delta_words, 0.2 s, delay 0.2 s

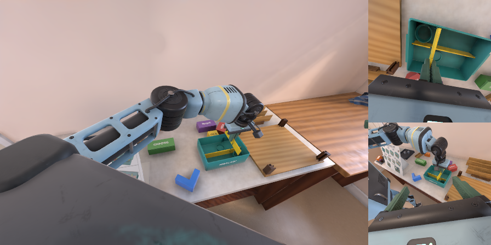R 410 200 161, -70 50 51, 59 -1 81, 110. L 236 470 389, -2 100 7, -97 0 -22, 3. Base. Camera 1445, 0 68 73, 100 0 0

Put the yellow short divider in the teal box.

R right 0 L down 14 near 3 tipnear 1 open 1 B500500500
